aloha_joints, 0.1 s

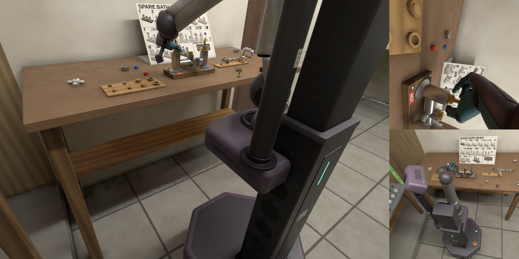R joints -22 8 11 116 -87 53 46, 519 60 956, 32 -81 -50, 93 37 0, 20, tips 15 22 124, 15 71 125, 6 44 74, -10 40 66, -21 39 60. Torso joints 511. Base. Camera -298 524 1151, 69 -50 -53, -56 -83 5
[-0.378, 0.146, 0.184, 2.030, -1.516, 0.931, 0.801, 0.21, 0.015, 0.022, 0.124, 0.015, 0.071, 0.125, 0.006, 0.044, 0.074, -0.010, 0.040, 0.066, -0.021, 0.039, 0.060, 0.511, 0.000, 0.000, 0.000]

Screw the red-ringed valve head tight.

[-0.373, 0.148, 0.180, 2.033, -1.524, 0.923, 0.807, 0.22, 0.015, 0.022, 0.124, 0.015, 0.071, 0.125, 0.006, 0.044, 0.074, -0.010, 0.040, 0.066, -0.021, 0.039, 0.059, 0.511, 0.000, 0.000, 0.000]
